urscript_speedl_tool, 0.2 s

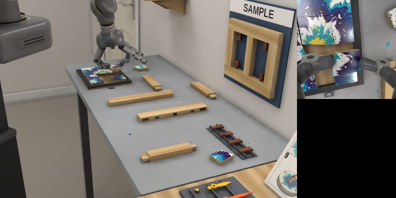R -142 478 1446, 10 96 26, 96 -16 21, 41, tips 0 -32 159, 30 121 160, 0 32 160, -30 124 158. Base. Camera 1355, 0 40 92, 100 0 0

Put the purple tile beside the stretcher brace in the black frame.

speedl(in_tool([0.012, -0.021, 0.071, 0.00, 0.00, 0.00]), a=5)
rq_move(212)
set_thumb([0.000, 0.000, 0.000])
set_index([0.000, 0.000, 0.000])
set_middle([0.000, 0.000, 0.000])
set_ring([0.000, 0.000, 0.000])
set_base([0.000, 0.000, 0.00])
